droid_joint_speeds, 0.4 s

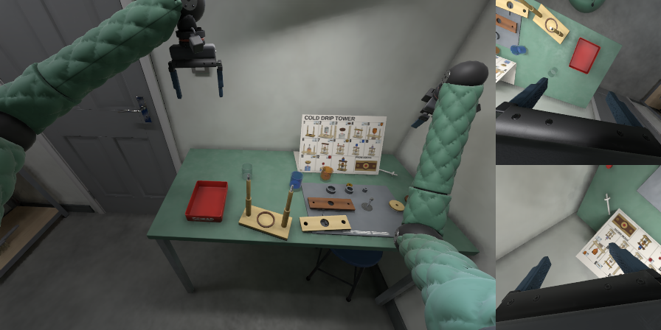R joints 38 34 23 99 9 -106 -67, 762 -780 370, 51 -38 -77, -43 66 -61, 110. L joints 90 30 -64 102 96 -115 74, 729 61 493, 0 0 -100, 0 100 0, 110. Torso joints 679. Base. Camera 149 -13 688, 76 -9 -64, -12 -99 0

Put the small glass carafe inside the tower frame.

[-0.34, 0.39, -0.22, -0.09, 0.63, 0.07, 0.20, 0.00, 0.00, 0.00, 0.00, 0.00, 0.00, 0.00, 0.00, 0.00, -0.001, 0.000, 0.000, 0.000]
